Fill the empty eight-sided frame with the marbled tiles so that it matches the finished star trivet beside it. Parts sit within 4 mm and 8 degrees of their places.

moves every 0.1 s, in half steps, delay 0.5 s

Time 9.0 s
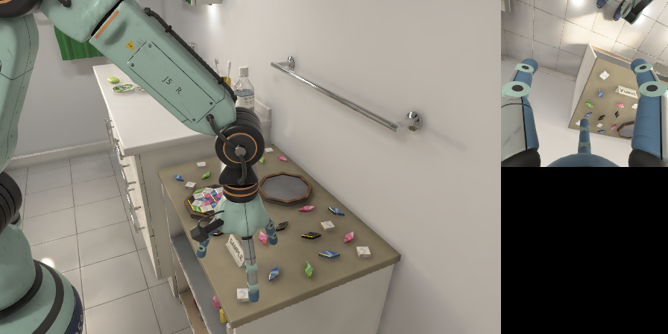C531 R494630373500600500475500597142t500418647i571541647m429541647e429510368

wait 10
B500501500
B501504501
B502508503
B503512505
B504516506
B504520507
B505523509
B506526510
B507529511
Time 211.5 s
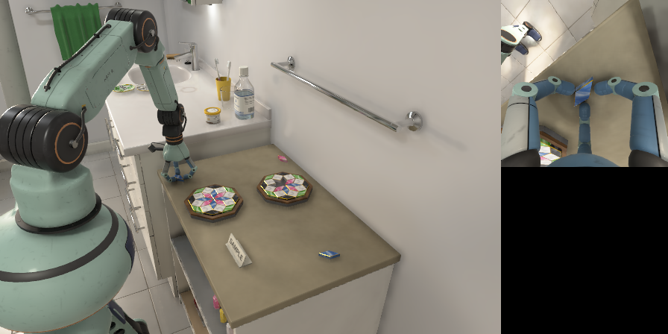C531 R430687535500600500564500576031t500477632i521512632m479512632e423550491

Rt500503497i494496496m506497496
Rt500505496i493496495m507496495
Rt500505497i494496496
Rt500506498m505495497
R500492500i496495497
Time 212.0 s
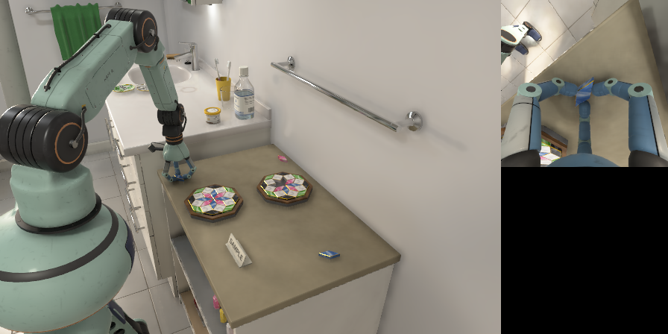C531 R430687535500600500564500576024t500479633i517510633m482510633e423550491

R501482499m503494498
R506472497500502500500
R515464495500504500500
R538462491500510500500
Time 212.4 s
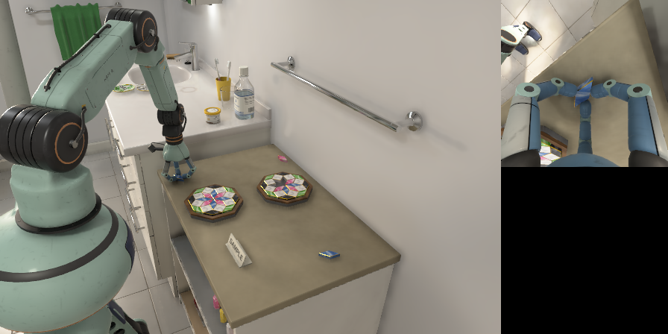C531 R430687535500600500564500576021t500480632i514510631m486511631e423550491

R565462488500518500500t500506496i497494497
R593472487500524500500
R614484487500530500500
R621492488500532500500
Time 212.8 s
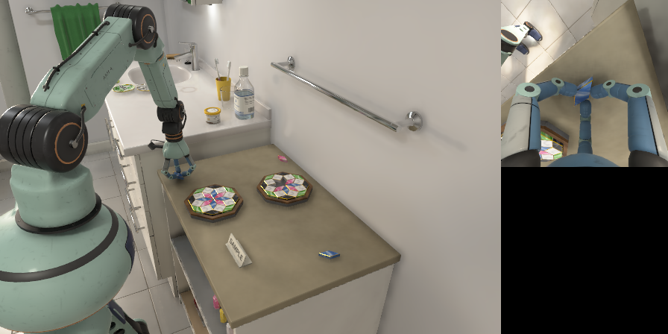C531 R431683535500600500565500576021t500479633i514510631m486510632e423545489

R621496488500532500500i498494498m502493497
R624498485500532500500
R625500484499532499500
R625500484499532499500
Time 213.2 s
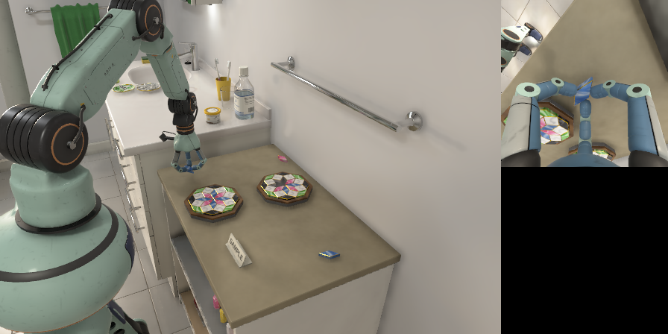C531 R448676532500600500576500565021t500479632i514510631m486510632e434542484

R624500482501532499500
R622502481501532499500
R624504480499532499500
R612508483499530499500
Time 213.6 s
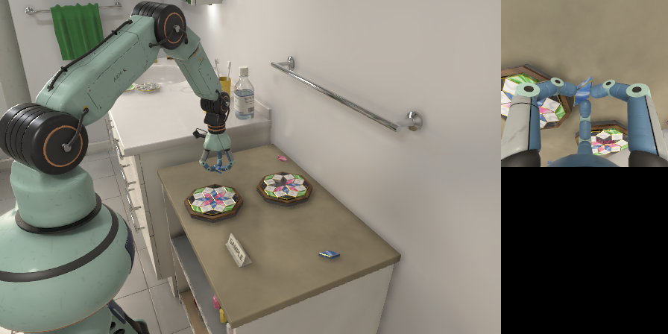C531 R475675529499600500590500545021t500479632i514509632m486510632e448548479

R598512486501528499500
R580518492501522499500
R559522494500514497500
R534516498500508497500
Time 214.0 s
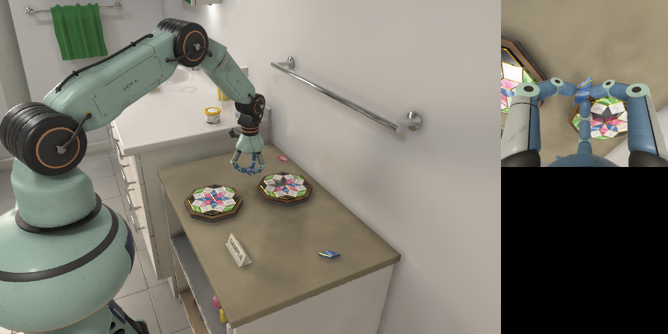C531 R502675525499600500598501521021t500479632i514509632m485509632e460560473

R513508501
R504504501
hold
hold
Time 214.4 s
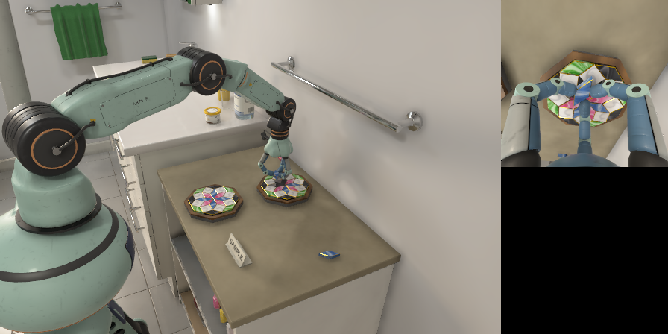C531 R522678523499600500600501502021t500479632i514509632m485509632e468576470

hold
R501502501
R503504500
R503506500500498500500
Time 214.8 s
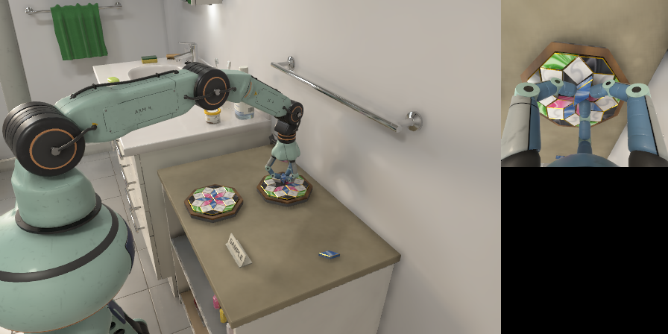C531 R526680523500600500600500500021t500479632i514509632m485509632e468579470

R500508500
R500508500t500507496i499494497m502494497
R500506500
R501504501
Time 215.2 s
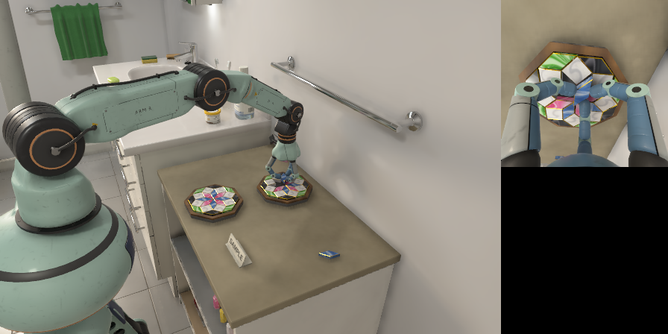C531 R526680523500600500600500500021t500479632i514509632m485509632e468580470

R502502504500498500500
hold
R500498503500498500500
R500498503
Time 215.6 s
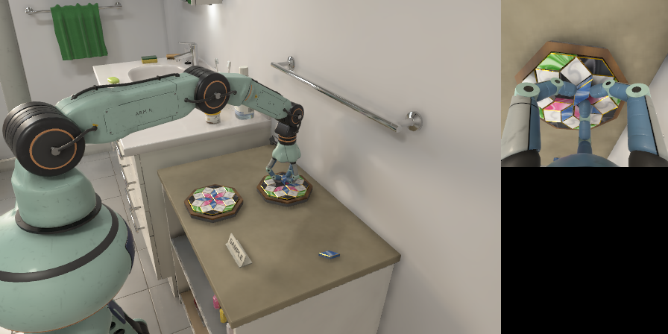C531 R526682523500600500600500501021t500479632i514509632m485509632e468582470

hold
hold
Rt500504498i499497499m501497499
R499498501t500501500i500500501m501500500
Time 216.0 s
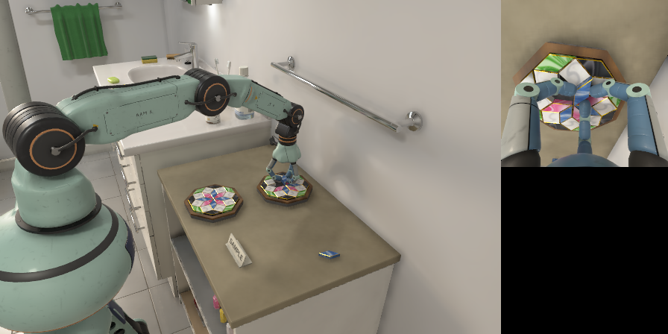C531 R526682523500600500600500502021t500479632i515509632m485509632e468583470

Rt500498500i502501500m498501500
R500498500t500495500i504502500m496502500
R501494499
R503488494500496500500t500499500i504502500m496502500
R507482477500488500500
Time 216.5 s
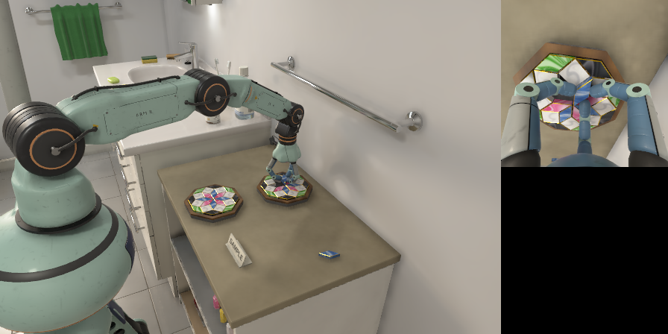C531 R526682524500600500600500502021t500479632i515509632m485509632e468583470

R512478457500478500500i503501500m498501500
R520476430500464500500
R528478404500452500500
R531486388500446500500m499500500
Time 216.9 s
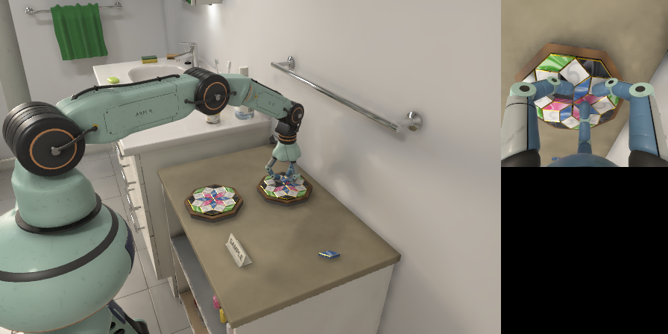C531 R527680523500600500600500504030t500474632i519511632m481511632e468581470

R532492381499442501500
R528496380499440501500
R525498380500438500500
R528500380499438499500
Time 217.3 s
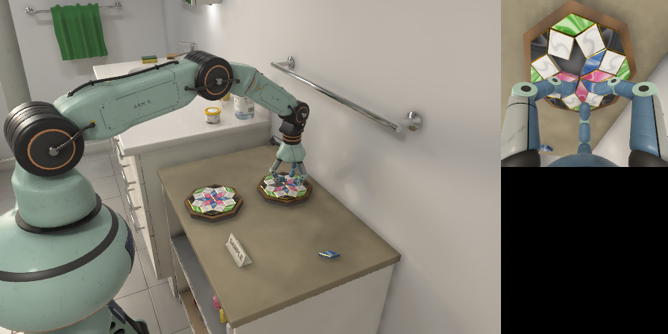C531 R531675508501600500596499529032t500475632i521512632m480512632e472567463

R531500379497440500500
R535500381499440501500
R535502384499440501500
R533514389499442499500
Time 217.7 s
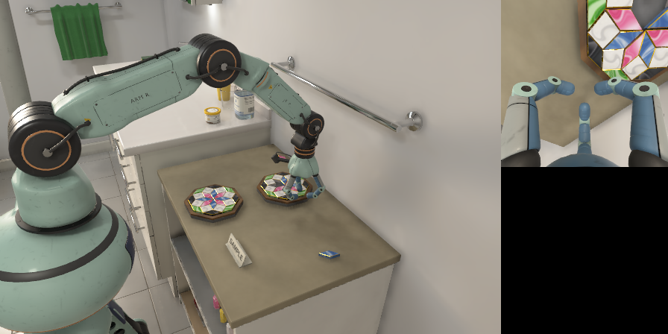C531 R538674482500600501573499569033t500475632i521512632m479512632e478557449

R529526399499448499500
R523532421499458499500
R516530444500470500500
R507524468500484500500
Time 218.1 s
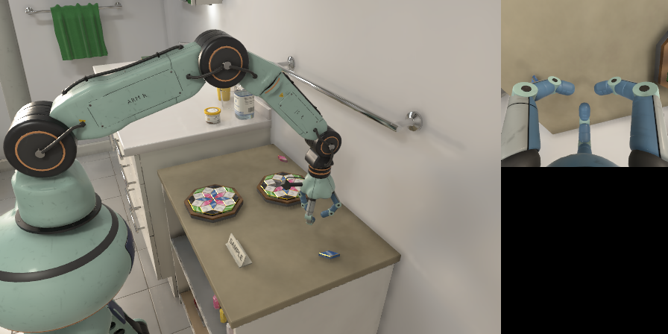C531 R545674455500600501535499594033t500475632i521512632m479512632e483554435

R502516489
R500508500
R500506503
hold
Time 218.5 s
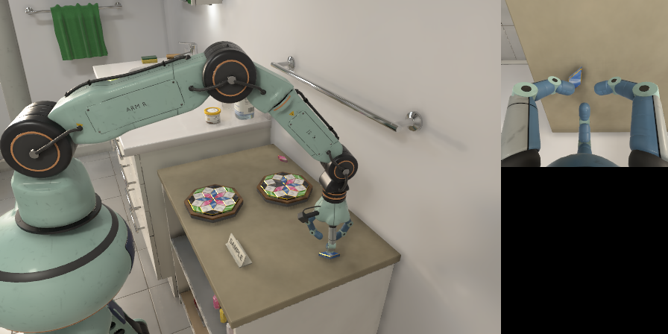C531 R550681438500600501503499600033t500475632i521512632m479512632e487559426

hold
hold
R500506500500502500500
R501512501500504500500
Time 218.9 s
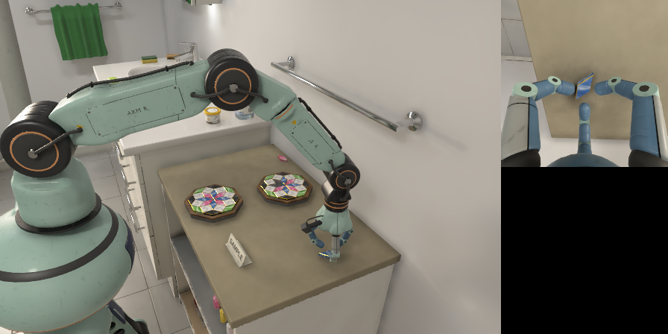C531 R551683436500600501501499600033t500475632i521512632m479512632e488561425

R501516501500504500500
R499514501
R499512501
R500508500
hold
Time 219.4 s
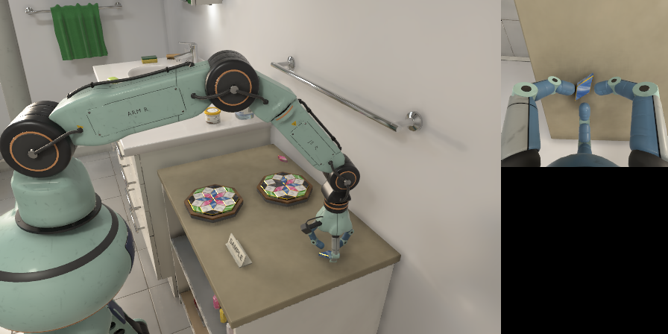C531 R551685436500600501502499600033t500475632i521512632m479512632e488563425

hold
R500500500t500505500i496498500m504498500
hold
Rt500505500i496498500m504498500
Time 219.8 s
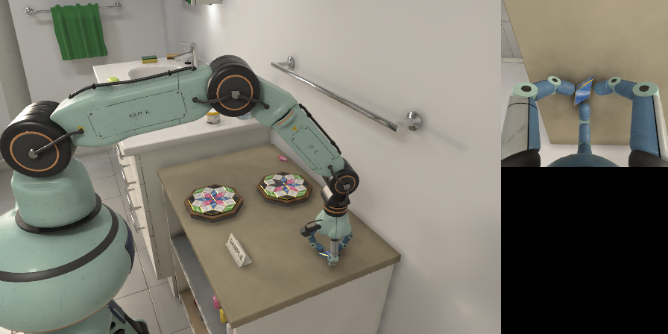C531 R551687437500600501503499600033t500475632i521512632m479512632e489565425

Rt500503500i496498500m504498500
Rt500499500i499500500m500499500
Rt500501498i497498498m503498498
Rt500503497i494496496m506496496
Rt500505496i493496495m507496495
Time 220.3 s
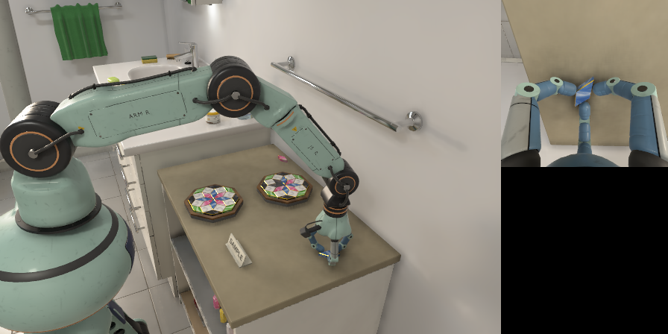C531 R551687437500600501503499600026t500480633i519511632m482511632e489565425

Rt500504497i494496496m506496496
R500498500t500506498i495495497m505495497
R500486500
R500472500
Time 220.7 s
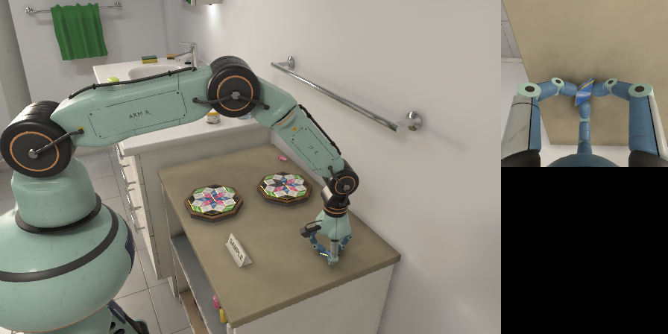C531 R551687437500600501503499600023t500480632i517510632m484510632e489565425

R501456501
R501444501t500506497i497494497m503494497
R500450500
R500466500499500501500
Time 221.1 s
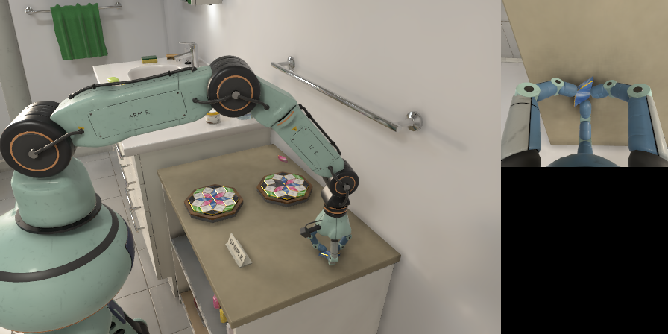C531 R551686437500600501503499600021t500480632i515510632m486510631e488563425

R500482500
hold
hold
hold
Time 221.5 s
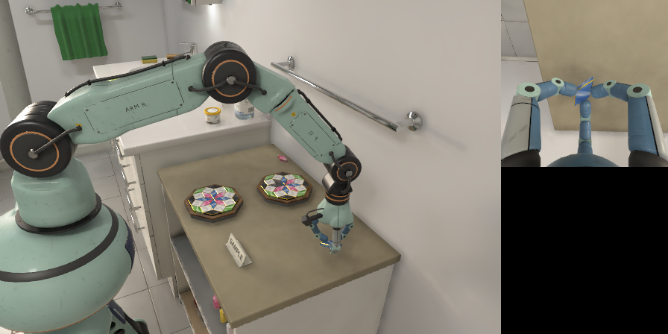C531 R551676437500600501503499600021t500480633i515510632m486510632e486556425

Ri498493497m502494497 B500501500
B500504500
B500507500
B500511500
B500515500
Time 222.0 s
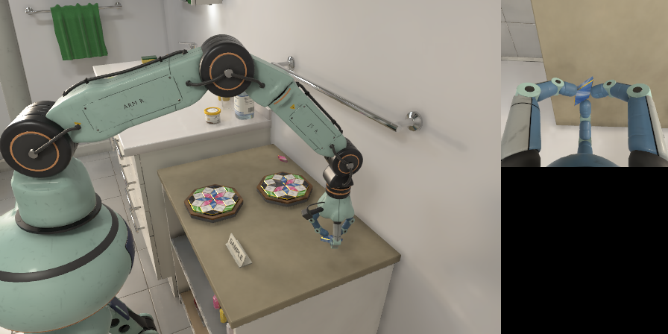C531 R551673437500600500503500600021t500480633i515510632m486510632e486554425

B500519500
B500522500
B500525500
Rt500507496i498494497m501494497 B500528500
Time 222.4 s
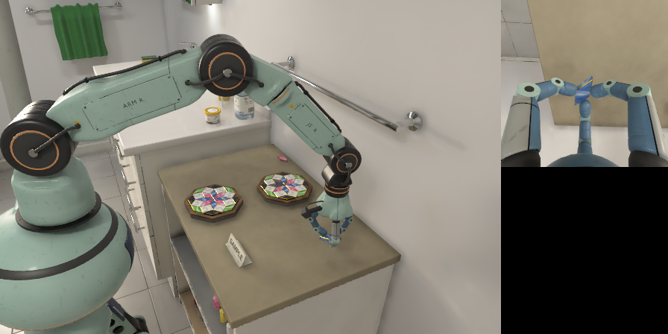C531 R550673439500600500503500600021t500479633i515509632m486510632e485554428

B500530500
B500532500
B500534500
B501536500
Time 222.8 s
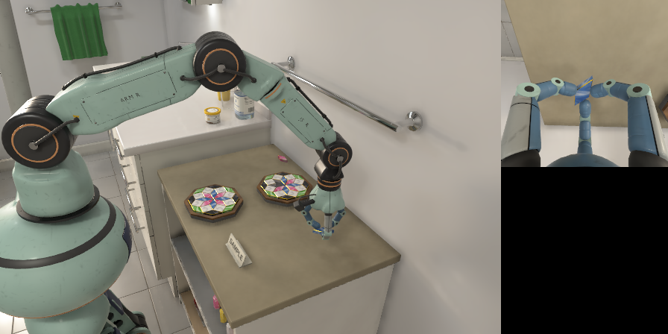C531 R545673448500600500503500600021t500479633i515509632m486510632e480554436

B501537500
R501500501 B500537500
B500538501
B500538501
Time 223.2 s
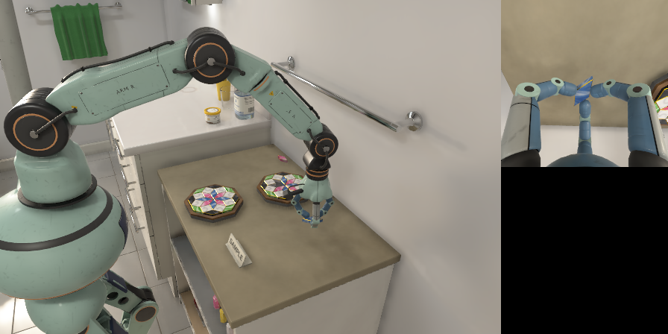C531 R539673460500600500503500600021t500479633i515509632m485509631e474554449

B500537500
B500537500
B500536500
B500534500
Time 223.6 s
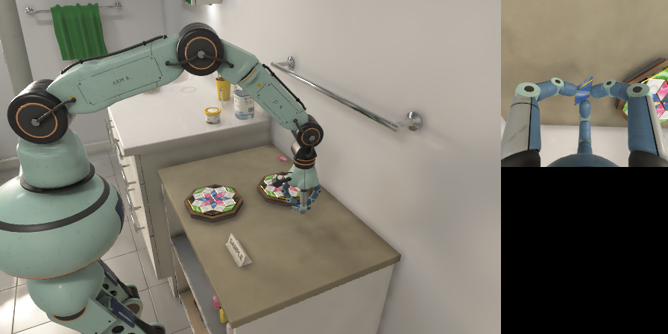C531 R532673476500600500503500600021t500479633i515509632m485509631e467554464

B500531500
B500529500
B500527500
B500524500
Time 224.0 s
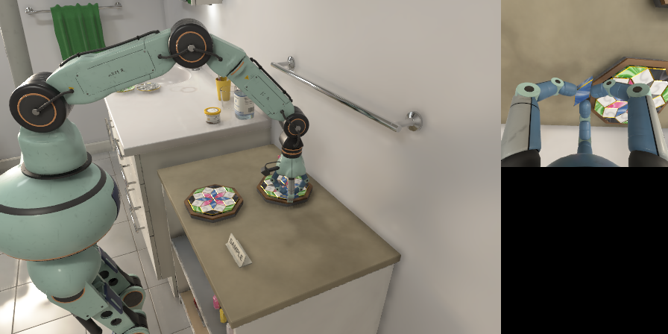C531 R525673490500600500503500600021t500479633i515509632m485509631e460554479

B500521500
B500517500
B500514500
B500510500
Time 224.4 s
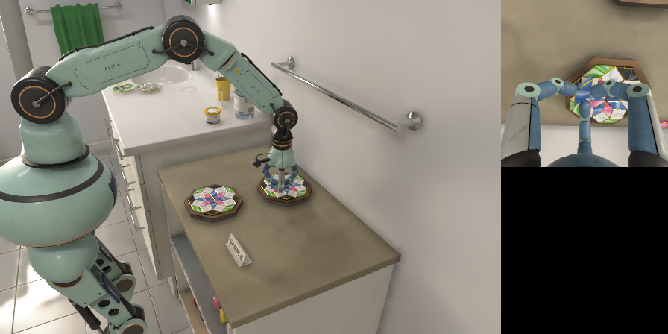C531 R519673502500600500503500600021t500479633i515509632m485509631e454554490

B500506500
hold
hold
hold
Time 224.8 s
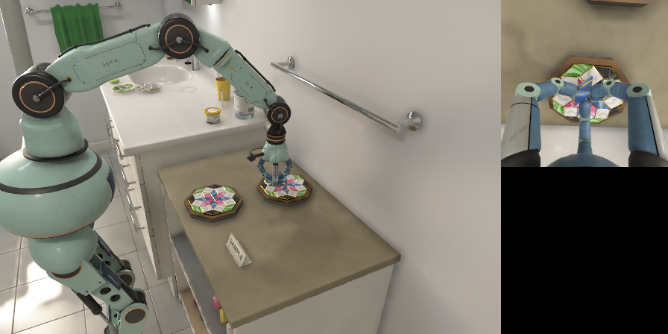C531 R515673509500600500503500600021t500479633i515509632m485509631e450554497

hold
hold
R506506508500498500500t500507495m501494498
R511512518500496500500
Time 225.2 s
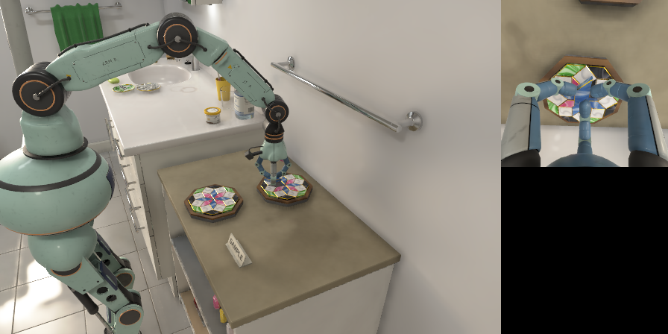C531 R515673511500600500503500600021t500479633i515509632m485509631e450554499

R514518526500494500500
R516520528500494500500
R511518518500496500500
R505514507
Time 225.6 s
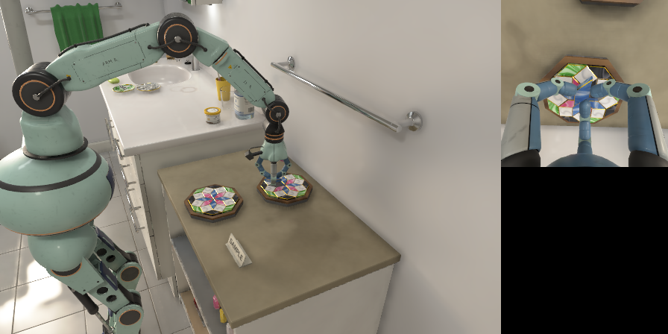C531 R515674511500600500502500600021t500479633i515509632m485509631e450555499

R499508501501498499500
hold
R500502500
R501504499
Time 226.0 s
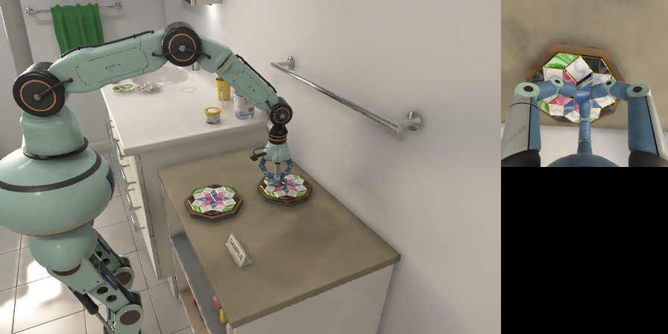C531 R518678516499600500498500600021t500479632i515509632m485509632e451562502

hold
hold
hold
R500502500500502500500
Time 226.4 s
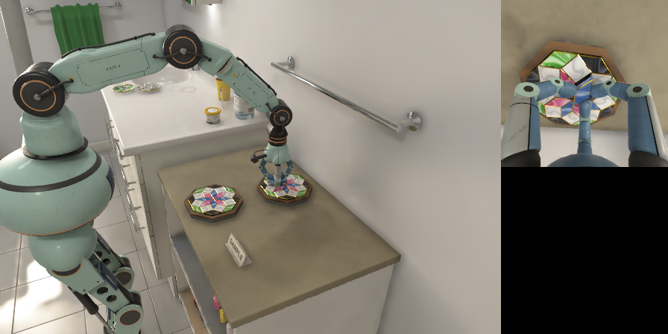C531 R518679517500600500497500600021t500479632i515509632m485509632e451562502

R501504499500504500500
R501506499
R500508500
R499508501
R499506501
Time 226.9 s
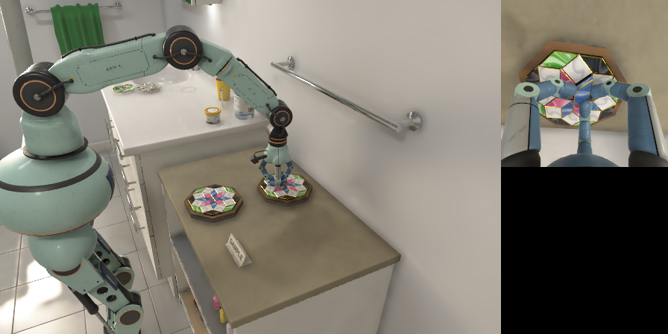C531 R518680516500600500498500600021t500479632i515509632m485509632e452563502

R499504501
hold
R496500502500498500500
hold
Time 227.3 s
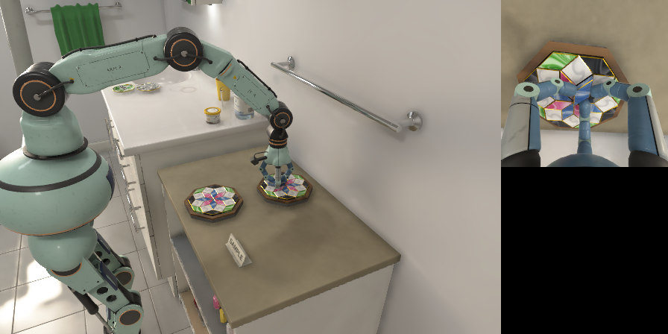C531 R518681516500600500499500600021t500479632i515509632m485509632e452564502

R497500500
hold
hold
R500498500t500506497i499496499m501496499
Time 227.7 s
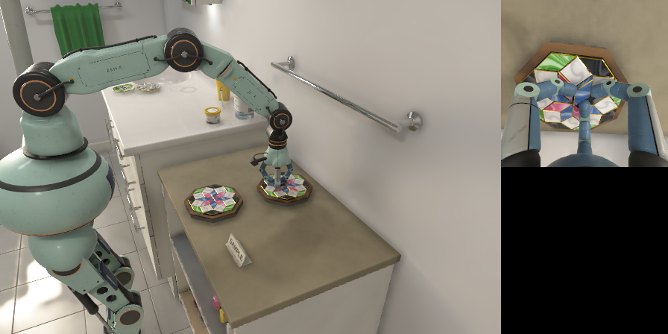C531 R518682517500600500499500600021t500479632i515509632m485509632e452564502

Rt500502499i500498500m500498500
Rt500499500i501501500m499501500
R500498500t500496500i503502500m497502500
R500494500500498500500t500496500
R499490504499496499500t500498500i503502500m497501500
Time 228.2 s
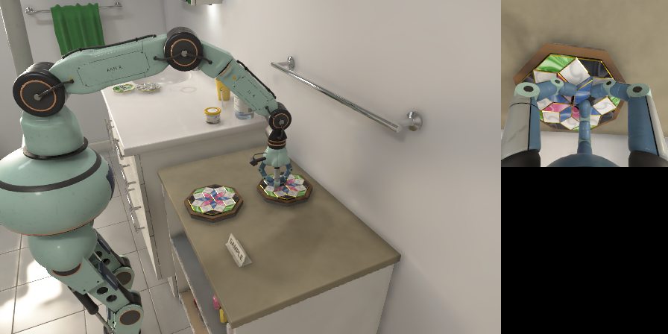C531 R517682517500600500498500600021t500479632i515509632m485509632e452564502

R504486525499486499500t500492500i510505500m490505500
R511482550498474496500
R515484576497460492500t500494501i508504501m492504501
R518488597497446489500
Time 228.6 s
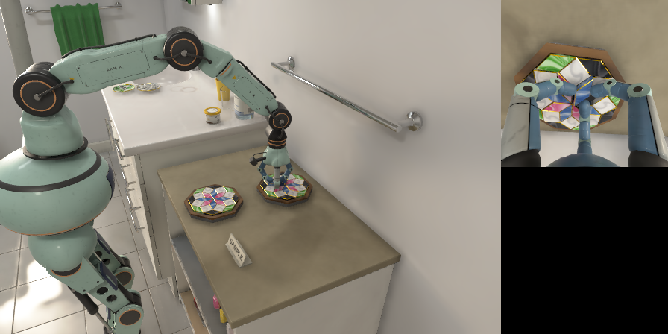C531 R517681517500600500498500600026t500476632i517510632m483510632e452563502

R521494614499438489500
R523498623501434487500
R520508621501436487500
R517518610502440489500
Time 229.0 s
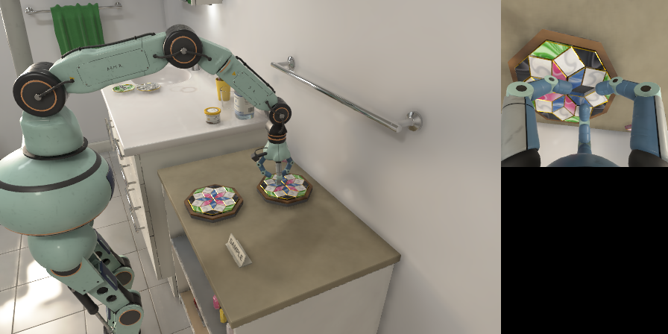C531 R519678524503600499484501599044t500469632i525515632m475515632e450563508

R516526587504452490500
R513528560504468493500
R509520532504482496500
R506512511
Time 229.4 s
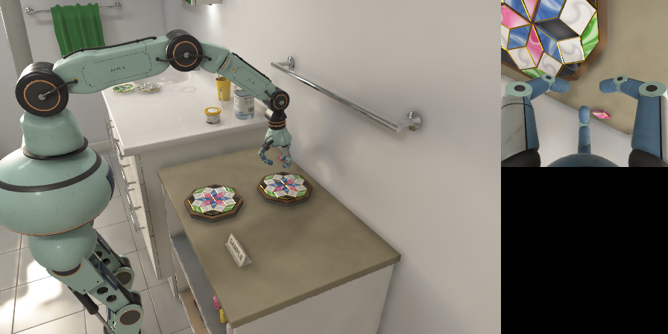C531 R524677549511599502441505580048t500468633i528516633m472516633e447573520

R503508503501498499500
hold
hold
hold
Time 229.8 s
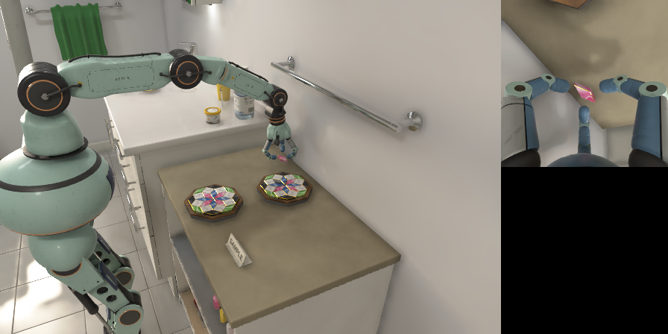C531 R526682566515599507419508558048t500468633i528516633m472516633e445588524

hold
hold
R501500499
hold
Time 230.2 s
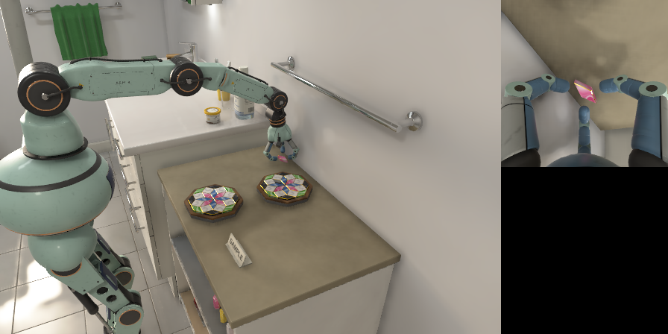C531 R527683567516598508418509556048t500468633i528516633m472516633e445589524

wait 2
R500506500500502500500
R501512501
R501514501500502500500
R501512501
R501508501
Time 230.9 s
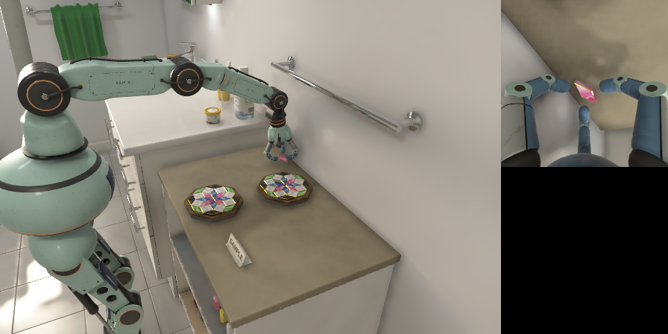C531 R527683567516598508418509556048t500468633i528516633m472516633e446589524

R499508501t500505500i496497500m504498500
R500504500
R500504500i496497500m505498500
Rt500502499i499500499m501500499
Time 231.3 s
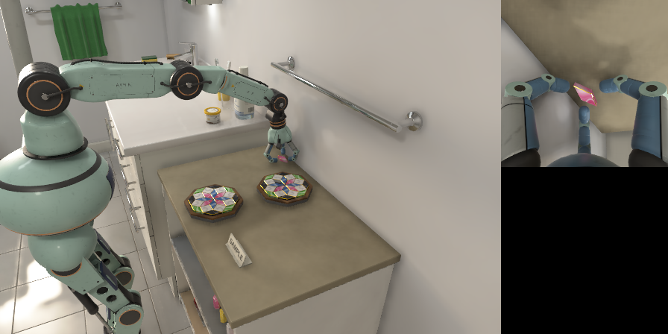C531 R527685567516598508419509558048t500468633i528516633m472516633e445594524

Rt500505498i496498498m504498498
Rt500506498i494497497m505497497
Rt500507497i492496496m508496496
R499500499t500502501i498499501m502499501
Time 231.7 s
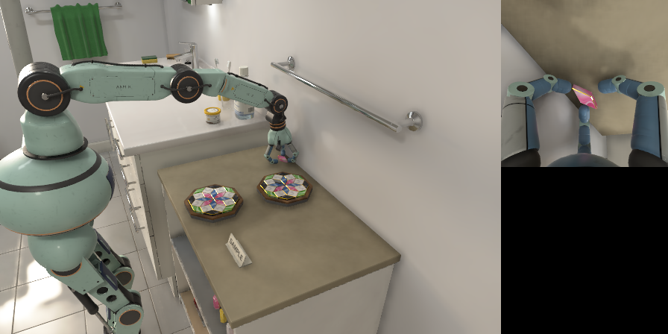C531 R527687567516598508419509558040t500472633i525514633m475514633e445595524

R497500497t500508502i493496503m507496503
R494500497t500497501i501500501m500500501
R488500495t500501499i496498498m504498498
R483502492t500501497i493497495m506497495
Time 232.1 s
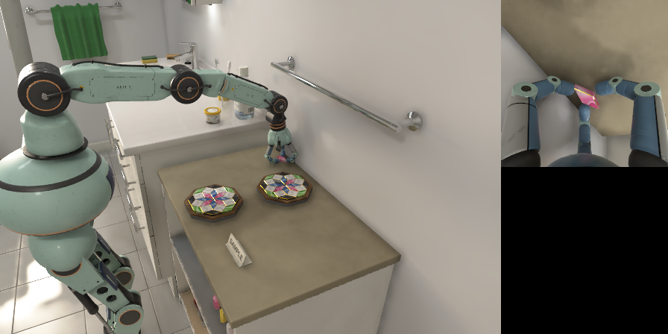C531 R527687567516598508419509558030t500477631i520511631m480512631e445595524

R481500491i493497496
R483498492t500504499i492497496m508497496
R487498494
R490498496m508500497
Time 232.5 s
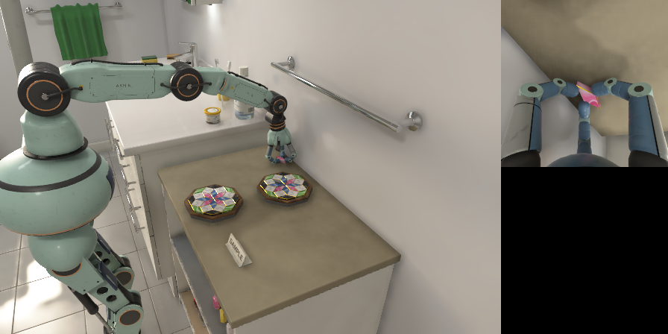C531 R526687567516598508419509558024t500480632i518509633m482509632e445590524

R493498499t500501499i491496495
hold
R500500500m508501497
hold
